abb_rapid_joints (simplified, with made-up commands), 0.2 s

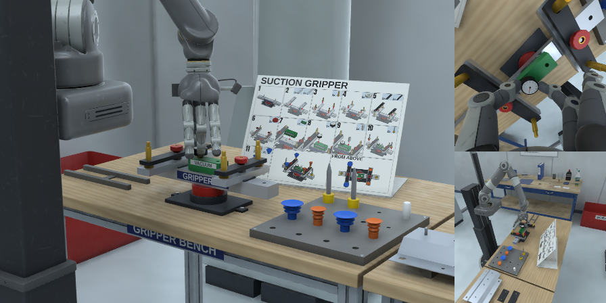R joints -36 39 -38 122 22 42 103, 480 3 139, -9 -8 -99, -75 -65 12, 30, tips 0 -29 175, 30 108 170, 0 24 177, -30 95 176. Torso joints 941. Base. Camera -924 -1084 555, 79 57 -24, 58 -81 -1
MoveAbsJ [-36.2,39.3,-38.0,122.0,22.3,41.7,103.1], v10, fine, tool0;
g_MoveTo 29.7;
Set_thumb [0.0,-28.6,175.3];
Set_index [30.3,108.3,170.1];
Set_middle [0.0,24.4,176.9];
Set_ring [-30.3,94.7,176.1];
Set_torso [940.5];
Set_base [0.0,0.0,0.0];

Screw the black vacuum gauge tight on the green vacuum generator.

MoveAbsJ [-36.2,39.3,-37.9,122.0,22.1,41.7,102.9], v10, fine, tool0;
g_MoveTo 15.3;
Set_thumb [0.0,-23.1,173.8];
Set_index [30.3,108.5,170.3];
Set_middle [0.0,17.0,174.9];
